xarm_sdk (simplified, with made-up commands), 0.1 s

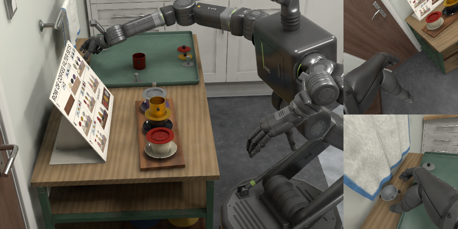R 658 -655 84, 69 -14 -71, -20 -98 0, 80, tips 15 -1 125, 24 94 125, 6 95 125, -10 40 66, -21 39 59. L 353 418 243, 0 0 -100, -94 34 0, 96, tips 15 12 123, 21 -106 124, 4 -106 125, -13 -107 122, -28 -104 102. Base. Camera 980 1368 1099, -28 -78 -56, -94 35 -2
right.set_servo_cartesian([658.5, -655.1, 83.6, -180.0, -44.8, -11.7])
right.set_gripper_position(711)
right.move_thumb(15.1, -1.2, 124.7)
right.move_index(24.0, 93.8, 125.2)
right.move_middle(6.0, 94.5, 125.2)
right.move_ring(-10.0, 40.0, 65.9)
right.move_little(-21.1, 39.5, 59.3)
left.set_servo_cartesian([353.1, 418.0, 243.3, 179.9, 0.1, -109.9])
left.set_gripper_position(850)
left.move_thumb(15.0, 12.0, 123.1)
left.move_index(21.1, -105.7, 124.2)
left.move_middle(4.0, -106.2, 125.3)
left.move_ring(-12.5, -106.9, 121.5)
left.move_little(-28.1, -104.4, 102.2)
base.move(0.0, 0.0, 0.0)

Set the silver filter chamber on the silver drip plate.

right.set_servo_cartesian([665.4, -655.0, 76.4, -180.0, -44.8, -11.7])
right.set_gripper_position(710)
right.move_thumb(15.2, -1.1, 124.7)
right.move_index(24.0, 94.0, 125.2)
right.move_middle(6.0, 94.7, 125.2)
right.move_ring(-10.0, 39.9, 65.8)
right.move_little(-20.9, 39.5, 59.4)
left.set_servo_cartesian([353.2, 418.0, 243.1, 179.9, -0.1, -109.9])
base.move(0.1, 0.0, 0.0)
